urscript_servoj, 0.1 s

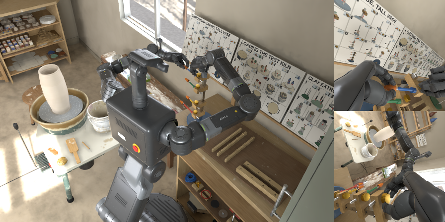R joints 100 24 -74 93 102 -65 -43, 463 49 392, 44 11 -89, -27 96 -1, 18, tips 14 30 124, 24 64 125, 6 62 125, -9 40 60, -21 39 55. L joints 58 60 -46 95 128 -48 27, 497 178 365, -22 -93 -31, -97 23 0, 8, tips 14 -36 124, 23 -57 126, 6 -60 125, -10 -43 56, -22 -41 51. Torso joints 384. Base. Camera -620 -736 1315, 54 51 -67, 69 -73 0
servoj([1.7448, 0.4171, -1.2984, 1.6281, 1.7840, -1.1275, -0.7437]) # right
rq_move(207) # right
set_thumb([0.014, 0.030, 0.124]) # right
set_index([0.024, 0.064, 0.125]) # right
set_middle([0.006, 0.062, 0.125]) # right
set_ring([-0.009, 0.040, 0.060]) # right
set_little([-0.021, 0.039, 0.055]) # right
servoj([1.0137, 1.0441, -0.8042, 1.6559, 2.2366, -0.8422, 0.4644]) # left
rq_move(235) # left
set_thumb([0.014, -0.036, 0.124]) # left
set_index([0.023, -0.057, 0.126]) # left
set_middle([0.006, -0.060, 0.125]) # left
set_ring([-0.010, -0.043, 0.056]) # left
set_little([-0.022, -0.041, 0.051]) # left
set_torso([0.384])
set_base([0.000, 0.000, 0.0000])

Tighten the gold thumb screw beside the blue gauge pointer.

servoj([1.8545, 0.4076, -1.4127, 1.7531, 1.5079, -1.0921, -0.1786]) # right
rq_move(247) # right
set_thumb([0.016, 0.040, 0.122]) # right
set_index([0.023, 0.057, 0.124]) # right
set_middle([0.006, 0.057, 0.123]) # right
set_ring([-0.009, 0.040, 0.058]) # right
set_little([-0.021, 0.040, 0.053]) # right
servoj([1.0139, 1.0432, -0.8048, 1.6556, 2.2360, -0.8419, 0.4655]) # left
rq_move(255) # left
set_thumb([0.016, -0.048, 0.121]) # left
set_index([0.022, -0.050, 0.123]) # left
set_middle([0.006, -0.054, 0.122]) # left
set_ring([-0.010, -0.043, 0.055]) # left
set_little([-0.022, -0.042, 0.051]) # left
set_base([0.000, 0.000, -0.0001])
